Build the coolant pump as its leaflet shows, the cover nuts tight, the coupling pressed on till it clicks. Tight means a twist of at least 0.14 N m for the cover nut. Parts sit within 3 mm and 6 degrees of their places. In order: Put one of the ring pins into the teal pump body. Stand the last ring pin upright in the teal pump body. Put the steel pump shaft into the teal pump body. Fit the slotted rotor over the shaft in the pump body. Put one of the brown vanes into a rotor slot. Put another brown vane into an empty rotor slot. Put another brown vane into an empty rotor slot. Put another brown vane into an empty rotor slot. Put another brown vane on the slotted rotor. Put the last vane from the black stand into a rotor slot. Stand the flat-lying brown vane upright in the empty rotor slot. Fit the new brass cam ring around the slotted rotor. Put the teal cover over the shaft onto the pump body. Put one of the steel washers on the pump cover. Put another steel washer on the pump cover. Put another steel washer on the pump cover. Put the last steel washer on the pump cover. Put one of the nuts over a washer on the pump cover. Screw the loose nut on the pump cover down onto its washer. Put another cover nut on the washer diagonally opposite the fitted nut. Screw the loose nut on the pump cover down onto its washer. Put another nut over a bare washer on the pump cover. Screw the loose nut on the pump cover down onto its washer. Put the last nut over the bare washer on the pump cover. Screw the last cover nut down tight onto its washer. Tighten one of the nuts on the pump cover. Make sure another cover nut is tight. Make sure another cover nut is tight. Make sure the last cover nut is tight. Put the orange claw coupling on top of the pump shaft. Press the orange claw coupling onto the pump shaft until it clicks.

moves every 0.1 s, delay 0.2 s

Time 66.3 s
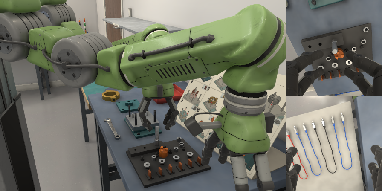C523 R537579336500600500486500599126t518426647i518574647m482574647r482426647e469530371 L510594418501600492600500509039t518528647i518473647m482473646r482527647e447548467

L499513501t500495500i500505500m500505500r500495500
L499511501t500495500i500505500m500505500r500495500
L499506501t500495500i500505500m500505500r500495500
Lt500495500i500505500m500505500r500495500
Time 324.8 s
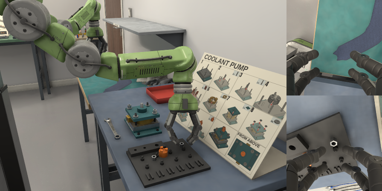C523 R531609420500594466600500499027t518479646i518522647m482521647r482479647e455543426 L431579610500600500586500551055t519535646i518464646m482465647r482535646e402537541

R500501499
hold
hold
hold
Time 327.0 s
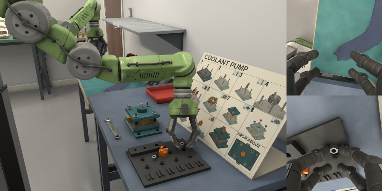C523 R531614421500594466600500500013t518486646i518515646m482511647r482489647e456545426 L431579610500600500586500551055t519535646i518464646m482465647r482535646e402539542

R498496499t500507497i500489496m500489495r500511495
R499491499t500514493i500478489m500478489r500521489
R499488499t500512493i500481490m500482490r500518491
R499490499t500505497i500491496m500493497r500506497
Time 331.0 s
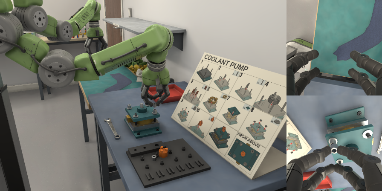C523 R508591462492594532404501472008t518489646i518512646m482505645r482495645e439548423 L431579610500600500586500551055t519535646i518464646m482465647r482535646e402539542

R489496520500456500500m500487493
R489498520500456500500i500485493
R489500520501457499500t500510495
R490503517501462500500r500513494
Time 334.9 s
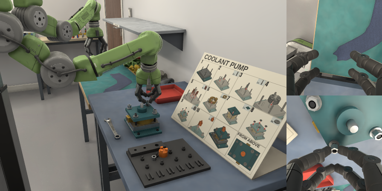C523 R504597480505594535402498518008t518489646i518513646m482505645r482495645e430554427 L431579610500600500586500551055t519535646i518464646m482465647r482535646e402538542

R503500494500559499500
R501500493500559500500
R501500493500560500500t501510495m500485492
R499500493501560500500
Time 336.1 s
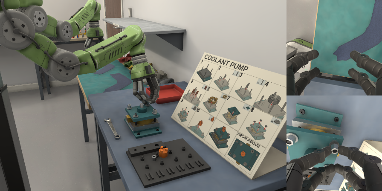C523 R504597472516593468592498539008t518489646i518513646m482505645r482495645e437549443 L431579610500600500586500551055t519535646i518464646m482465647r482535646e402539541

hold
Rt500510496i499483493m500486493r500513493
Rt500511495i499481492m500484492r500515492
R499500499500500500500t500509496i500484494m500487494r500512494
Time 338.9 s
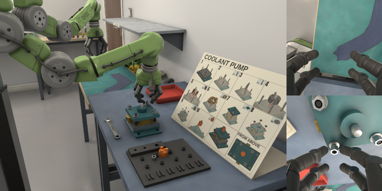C523 R502598479487593535406500467019t519482646i518517646m482517646r482482646e441549429 L431579610500600500586500551055t519535646i518464646m482465647r482535646e402539542

R496498495500442500500
R497499495500442500500
R498499494500442500500
R498499494500442500500
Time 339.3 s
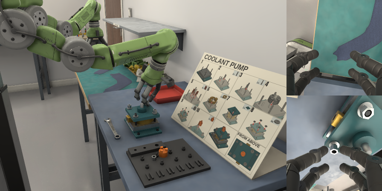C523 R500597477465593515461500408019t519482646i518517646m482517646r482482646e452537437 L431579610500600500586500551055t519535646i518464646m482465647r482535646e402539542

R499499494500442500500
R500499494500446499500
R500499496500465499500
R499499498500486500500
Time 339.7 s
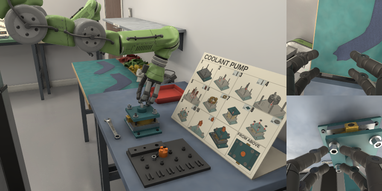C523 R500597474465593485541500409019t519482646i518517646m482517646r482482646e455526446 L431579610500600500586500551055t519535646i518464646m482465647r482535646e402539541

hold
hold
Rt500502500i500498500m500498500r500502500
R499499499500503499500t500504500i500496500m500495500r500505500
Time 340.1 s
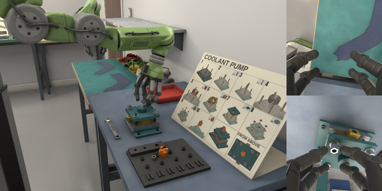C523 R500597474469593478559500420019t519482646i518517646m482517646r482482646e455525447 L431579610500600500586500551055t519535646i518464646m482465647r482535646e402539541

R499499499500509499500
R498499500500515500500t500504500i500496500m500495500r500505500
R498500500500525500500i500497499m500496499r500504499
R498500501500535500500t500508497i500489495m500488495r500511495
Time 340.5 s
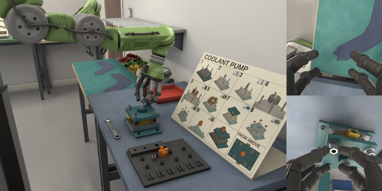C523 R500597474469593480552500415013t519486646i518514646m482513647r482486646e455526446 L431579610500600500586500551055t519535646i518464646m482465647r482535646e402539542

R499500502501546500500t500514493i500479490m500480490r500519490
R499500503501553500500t500515492i500479490m500481490r500519490
R500499503501557500500t500515493i500479490m500485492
R501499503500557500500i500479491r500515493
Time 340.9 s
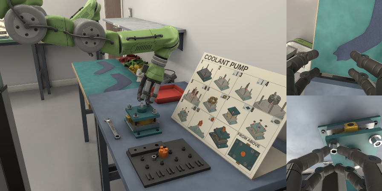C523 R500597476463593500500500400008t518488646i518512645m482505643r482494643e454534439 L431579610500600500586500551055t519535646i518464646m482465647r482535646e402539542

R502499502500557500500i500478490m500485492
R503499502500557500500i500479490
R503499501501558500500
R504499501501557500500t500514494i500480491m500486493r500514493
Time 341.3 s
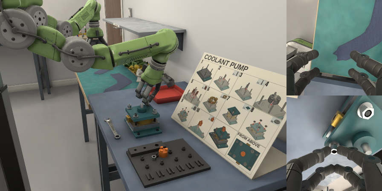C523 R501597478475593527427500431007t518488646i518512646m482505643r482494643e444546431 L431579610500600500586500551055t519535646i518464646m482465647r482535646e402538542

R504499500500557500500t500513494i500481491m500487493
R504500499500558500500m500487494r500513494
R504500498500558500500t500512495i500482492m500488495r500512495
R504500497501558500500t500511495m500489495r500511495
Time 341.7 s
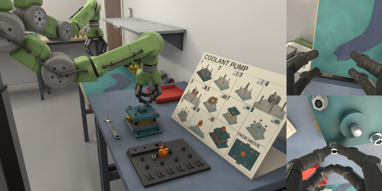C523 R504597479503593537400500506008t518488646i518512646m482505643r482494643e430555426 L431579610500600500586500551055t519535646i518464646m482465647r482535646e402538542

R504500496501558500500i500483493
R503500495500558500500t500510496i500484493m500490495r500510495
R503500495500558500500t500509496i500485493m500491496r500509496
R502500494500557500500m500492496r500508496
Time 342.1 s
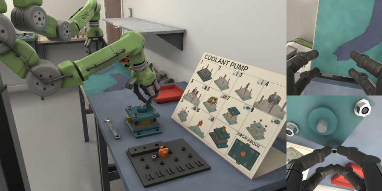C523 R506597478529593523437500578008t518488646i518512646m482505644r482494644e423558426 L431579610500600500586500551055t519535646i518464646m482465647r482535646e402539542

R501500494500557500500i500486494
R500500494500557500500t500508497r500507497
R499500494500558500500
R498500494500558500500r500508496
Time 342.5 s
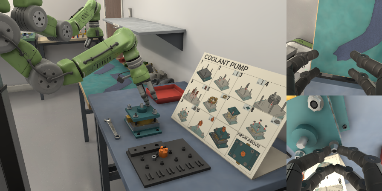C523 R507597475537593495514500599008t518488646i518512646m482506644r482494644e426556433 L431579610500600500586500551055t519535646i518464646m482465647r482535646e402539542

R497500495500558500500
R496500495500558500500
R495500496500558501500i499488495m500493497r500507497
R495500497500554501500i499488495
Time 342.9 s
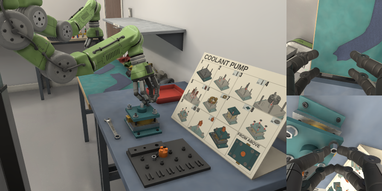C523 R505597473522593469582499557008t518487646i518511646m482506644r482494644e436550443 L431579610500600500586500551055t519535646i518464646m482465647r482535646e402539542

R497499497500535501500
R498499498500514500500i499489496m500494497r500506497
Ri499490496
hold
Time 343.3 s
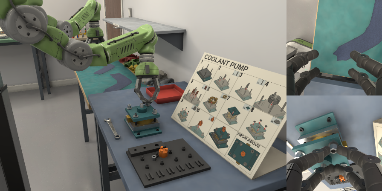C523 R503597472500593462600500499008t518487647i518511645m482506644r482494644e443545447 L431579610500600500586500551055t519535646i518464646m482465647r482535646e402539541

R499500498501500501500t500507497i499492497m500495498r500505498
R500500498501499501500t500502499i500497499m500498499r500502499
R500500498500497500500t500499500i500501500m500501500r500499500
R500500498500493500500t500499500m500501500r500499500
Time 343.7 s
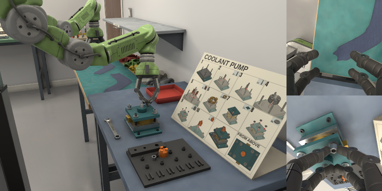C523 R503597472500593463600500498009t518487646i518511646m482506644r482494644e444545447 L431579610500600500586500551055t519535646i518464646m482465647r482535646e402539541

R500500498500487500500t500499500i500502500m500502500r500498500
R501499499500476500500t500498500i500503500m500502500r500498500
R501499500500466500500t500497500i500503500m500503500r500497500
R502499501500455500500
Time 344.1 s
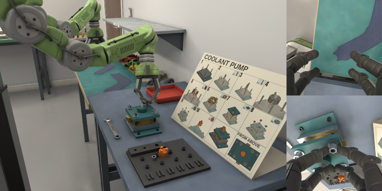C523 R504598472505593463599500513012t518484647i518513646m482508644r482492644e441547446 L431579610500600500586500551055t519535646i518464646m482465647r482535646e402539541

R502500501500447500500t500499500i500502500m500505501r500496501
R502500502500442500500m500506502r500495502
R502500503500442500500i500502501m500506502r500494502
R502499503501442500500
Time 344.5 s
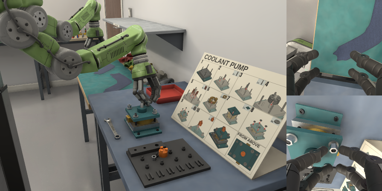C523 R506597473527593474569500572018t518482647i518516646m482511645r482488645e430554438 L431579610500600500586500551055t519535646i518464646m482465647r482535646e402538542

R501500503501442500500m500503501r500497501
R499500504500442499500
R498499504500442499500
R497499503500442500500m500501500r500499500
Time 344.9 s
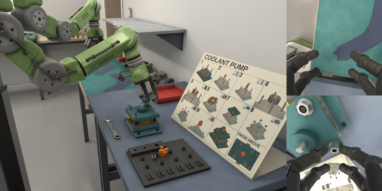C523 R507598476537593503493500600019t518482647i518517647m482517647r482483646e423558429 L431579610500600500586500551055t519535646i518464646m482465647r482535646e402538542

R496500503501442500500
R495500502501441500500
R495499501500441500500
R495499500500442500500
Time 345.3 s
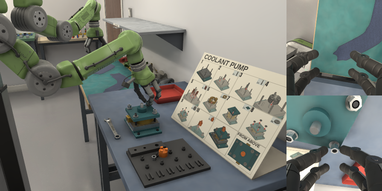C523 R506598479523593529421500562019t518482647i518517647m482518647r482482647e425557426 L431579610500600500586500551055t519535646i518464646m482465647r482535646e402539542

R495499500500442500500
R494499499500442500500
R494499497500441500500
R495499496500441500500
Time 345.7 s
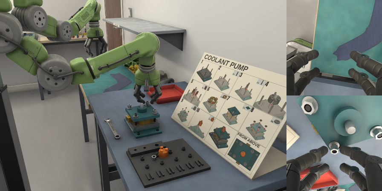C523 R503598479493593537401500483019t518482647i518517647m482518647r482482647e438551428 L431579610500600500586500551055t519535646i518464646m482465647r482535646e402539542

R496499496500441500500
R496498495501442500500
R497499494501442500500
R498499494500441499500
